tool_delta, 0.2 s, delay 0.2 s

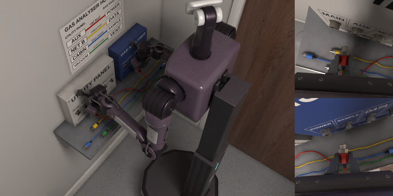R -35 1420 1219, -16 97 18, 75 0 66, 21. L -259 1420 915, -21 97 10, 42 0 91, 21. Base. Camera 1531, 1 81 58, 100 -1 0

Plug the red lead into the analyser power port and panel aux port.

R507483506504500482479 L508512507496500518479 B500500500
